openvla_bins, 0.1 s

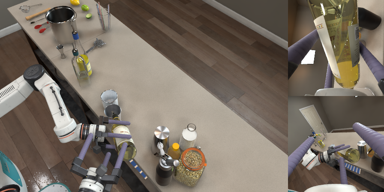R -120 166 816, 24 -73 64, 88 -11 -46, 116. L -70 166 1030, 98 12 15, -17 91 38, 103. Camera 1159, 0 -60 -80

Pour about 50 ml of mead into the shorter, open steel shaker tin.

128 128 128 128 128 128 255 128 128 128 128 128 128 205
